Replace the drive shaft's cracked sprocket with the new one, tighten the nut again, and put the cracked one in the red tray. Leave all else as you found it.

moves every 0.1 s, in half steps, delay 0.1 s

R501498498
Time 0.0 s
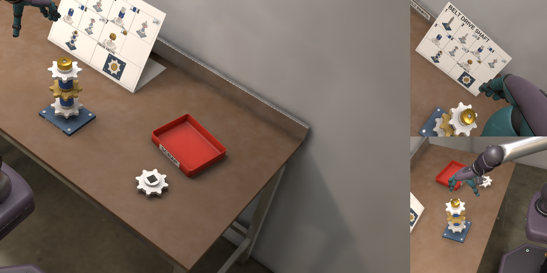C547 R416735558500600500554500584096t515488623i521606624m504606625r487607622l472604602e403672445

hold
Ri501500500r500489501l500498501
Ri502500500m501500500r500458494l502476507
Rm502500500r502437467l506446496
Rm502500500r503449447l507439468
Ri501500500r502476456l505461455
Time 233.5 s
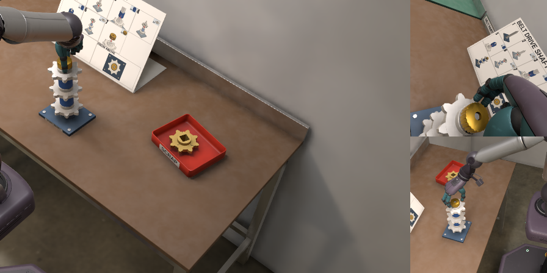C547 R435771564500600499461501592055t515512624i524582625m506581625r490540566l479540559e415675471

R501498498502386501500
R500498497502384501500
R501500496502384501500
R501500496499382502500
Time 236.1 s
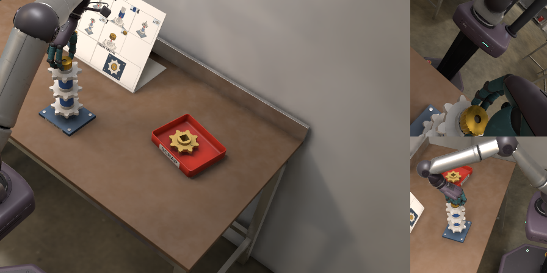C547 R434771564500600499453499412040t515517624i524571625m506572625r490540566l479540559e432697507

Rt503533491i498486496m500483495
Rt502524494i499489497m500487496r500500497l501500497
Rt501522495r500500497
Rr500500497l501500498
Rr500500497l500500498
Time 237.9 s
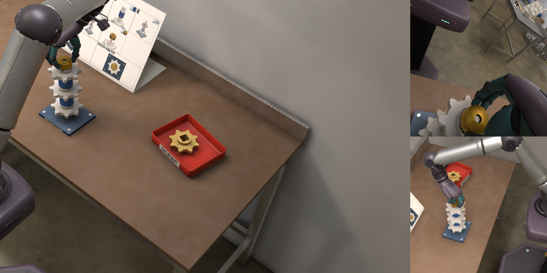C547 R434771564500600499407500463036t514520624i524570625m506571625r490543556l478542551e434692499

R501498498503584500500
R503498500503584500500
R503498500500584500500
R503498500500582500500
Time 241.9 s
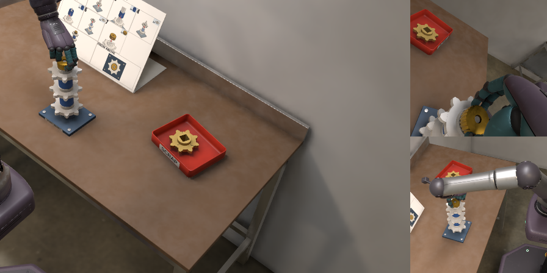C547 R435772564500600500548500412036t514519624i524569625m506570625r490543556l478542551e383697510

R500500497500578500500t502522495i499491498m500487496
R500500497500556500500
R500500497500532503500
Rt502524494m499486495
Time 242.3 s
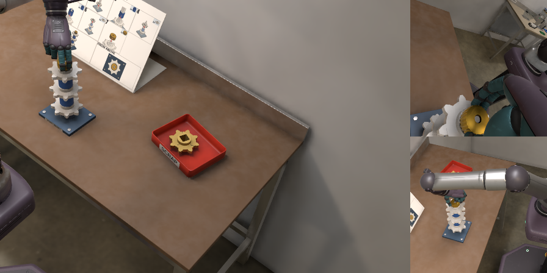C547 R435772564501600500514500401036t514519624i525570625m507571625r490543556l478542551e387702516

hold
Rt503523495
R500500497500500500500t503526493i498489497m499485494
Rt501515497i499494498m500492497
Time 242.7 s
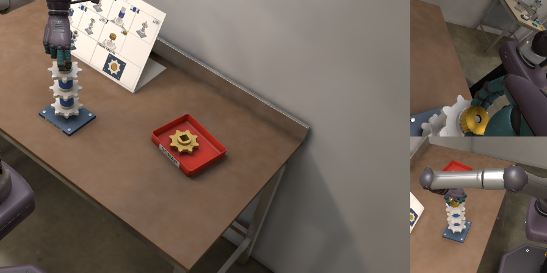C547 R435772564500600500513500401036t514519624i524570625m506571625r490543556l478542551e387702516

Rt500501500i500499500m500499500
Rt500498500i500502500m500502500
Rt500496500i500504500m500504500
Rt500492500i500510500m500510500r500499502l500499501
Ri499511500m500510500r500499504l500499503
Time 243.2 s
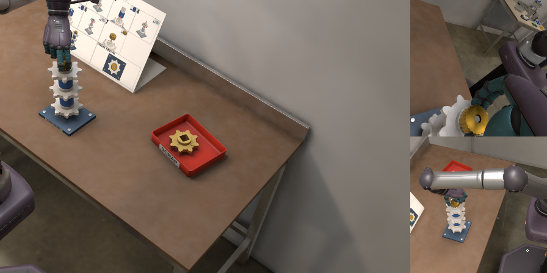C547 R435772564500600500513500401043t514516624i525573625m506574625r490543556l478542551e387702516

Rt500497500i499507500m500506500r500498507l500498506
Rm500501500
R500498497500484500500t501502500r500499503l500500502
R500498497500448500500r500500502l501500502
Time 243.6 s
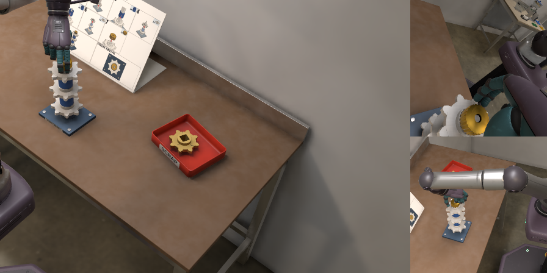C547 R435772564500600500513500401056t514511624i524582625m506582625r490541562l478539556e387702516

R500496497500414500500r500500502
R499496494500394500500
R501496496500386500500r500500502l500500502
R501496496501384498500
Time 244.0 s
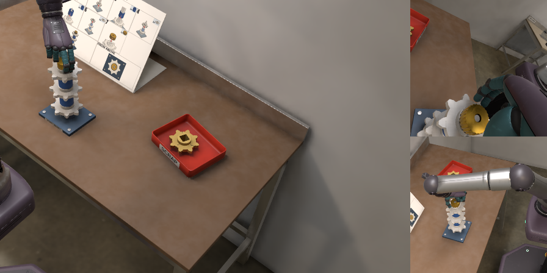C547 R435772564500600500562500422054t515512624i524582625m506581625r490540565l479539558e381694506

R500498497501384498500
R500498497501384498500
R500498497500384500500
R500498497500382500500
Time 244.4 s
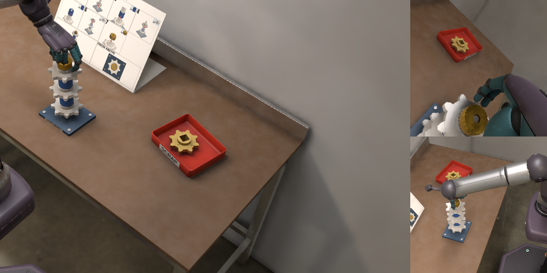C547 R435772564500600500595500469054t515512624i524582625m506581625r490540566l479539559e382684491

R500500497501382498500
R500500497501382498500
R498500499501384498500
R500500497502388501500
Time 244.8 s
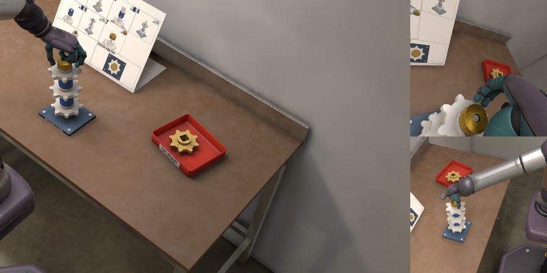C547 R435772564500600499594501535054t515512624i524582625m506581625r490540566l479539559e391676476

R500498497502396501500
R501496496503410500500
R502494497503422500500
R502494497503430500500
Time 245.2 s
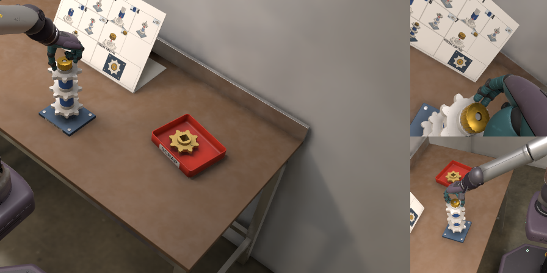C547 R434772564500600499555501584054t515512624i524582625m506581625r490540566l479539559e400673468

R504496498503434500500
R504496498503434500500
R502496497503434500500
R502496497502432501500
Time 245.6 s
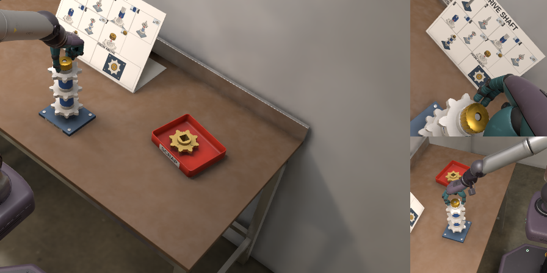C547 R435772564500600499524501597054t515512624i524582625m506581625r490540566l479539559e407673466

R501498498502424501500
R501498498502414501500
R500496500502402501500
R501496498502392501500
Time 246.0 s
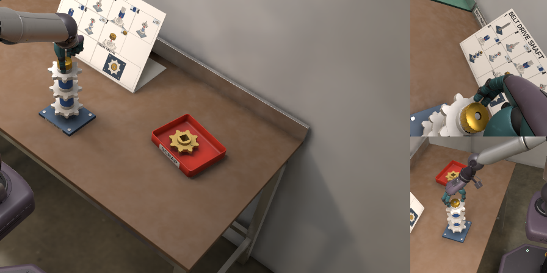C547 R435772564500600499474501596054t515512624i524582625m506581625r490540566l479539559e414674470

R501498498502386501500e563528563
R501500498502384501500
R501500496502384501500
R501500496499384502500
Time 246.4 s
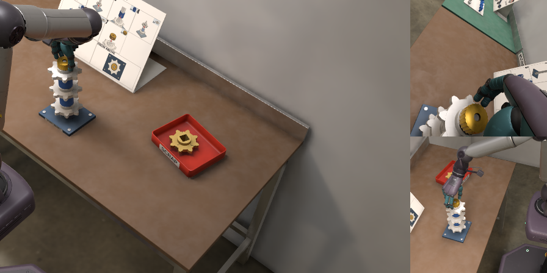C547 R434772565501600500420500560054t515512624i524582625m506581625r490540566l479539559e425679480

R501500496499384502500
R502500497499384502500
R502500497498384499500
R502500497498384499500
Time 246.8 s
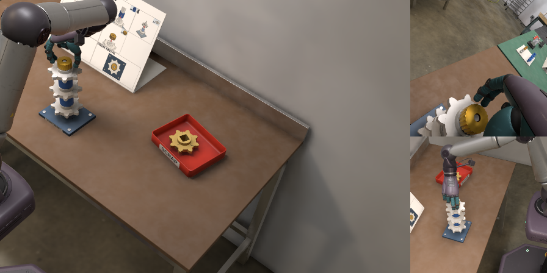C547 R435772564500600501400500498054t515512624i524582625m506581625r490540566l479539559e434688492

R501500496498384499500
R500500497498384499500e498548569
R500500497498384499500
R500500497498386499500
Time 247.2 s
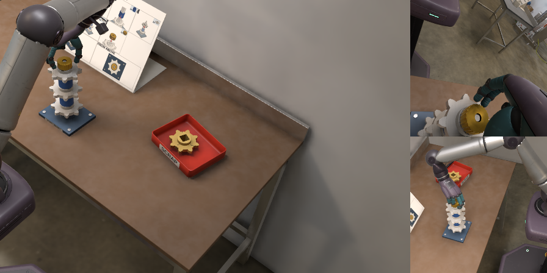C547 R435772564499600501423500436054t515512624i524582625m506581625r490540566l479539559e435695502

R500500497497412498500
R500500497497448498500
hold
Rt500503500i500498500m500498500
